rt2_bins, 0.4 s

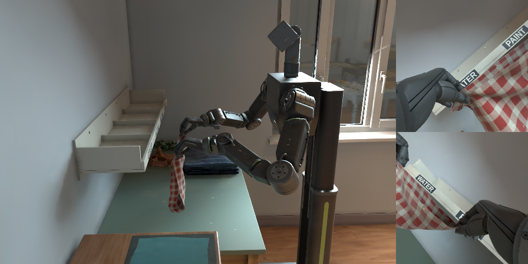R 534 -115 337, 66 26 -70, 65 26 71, 0, tips 12 36 105, 17 42 105, 4 38 105, -10 38 102, -23 40 92. L 539 152 337, 70 -13 -70, -69 12 -71, 0, tips 12 -31 106, 18 -43 106, 3 -43 107, -10 -38 102, -23 -40 92. Base. Camera 453 1501 867, 0 -95 -31, -100 0 -2

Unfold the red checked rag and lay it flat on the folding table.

0 128 128 128 128 128 128 255 128 128 128 128 128 128 128 128 128 128 128 128 128 128 128 128 131 129 128 128 128 255 128 128 128 128 128 128 128 128 128 128 128 128 128 128 128 128 128 128
